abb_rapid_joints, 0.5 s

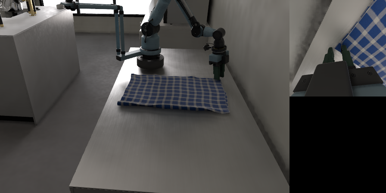R joints -16 29 141 4 83 16, 384 126 23, 10 10 -99, 1 -100 -10, 26. Camera 1011 -885 540, -67 56 -49, 64 77 0
MoveAbsJ [-16.2,28.6,141.0,3.8,82.8,15.8], vmax, fine, tool0;
g_MoveTo 25.8;

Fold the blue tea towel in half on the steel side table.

MoveAbsJ [-17.2,28.6,141.4,4.6,81.5,16.8], vmax, fine, tool0;
